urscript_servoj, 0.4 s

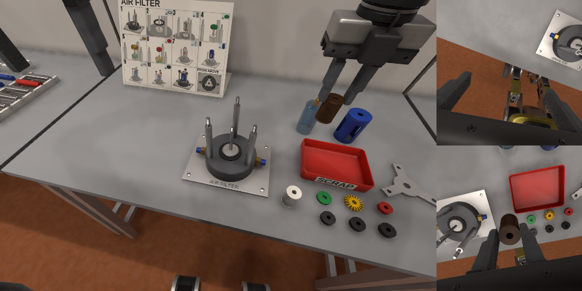R joints 108 45 -88 105 -74 100 -111, 418 -181 229, 0 0 -100, -14 -99 0, 31. L joints -16 134 43 114 -44 89 -134, 331 229 314, 0 0 -100, 0 -100 0, 110. Torso joints 408. Base. Head 5 50. Camera 117 7 426, 64 6 -77, 9 -100 0
servoj([1.8769, 0.7881, -1.5378, 1.8246, -1.2993, 1.7532, -1.9347]) # right
rq_move(182) # right
servoj([-0.2731, 2.3314, 0.7447, 1.9920, -0.7683, 1.5487, -2.3345]) # left
rq_move(0) # left
set_torso([0.408])
set_base([0.000, 0.000, 0.0000])
set_head([0.0861, 0.8736])

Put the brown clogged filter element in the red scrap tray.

servoj([1.7705, 1.0008, -1.5828, 1.8968, -1.4227, 1.6841, -2.0952]) # right
rq_move(198) # right
servoj([-0.2747, 2.3300, 0.7427, 1.9962, -0.7715, 1.5450, -2.3329]) # left
set_torso([0.409])
set_base([0.000, 0.000, -0.0003])
set_head([0.0861, 0.8712])
